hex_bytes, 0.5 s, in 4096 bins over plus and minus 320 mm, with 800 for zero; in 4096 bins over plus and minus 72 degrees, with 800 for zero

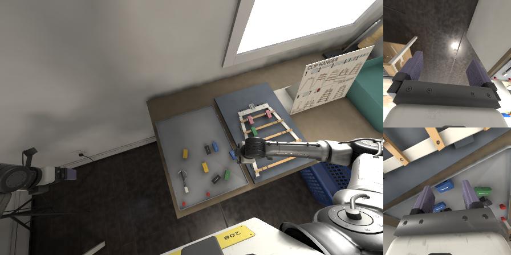R 253 730 130, 0 100 0, -3 0 -100, 60. L -518 588 14, 0 100 0, 95 0 31, 94. Base. Head -18 69. Camera 799, 0 93 36, 100 0 0

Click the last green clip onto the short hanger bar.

6B0A138527FE7F794B5C0800800800800800800000800800800800800
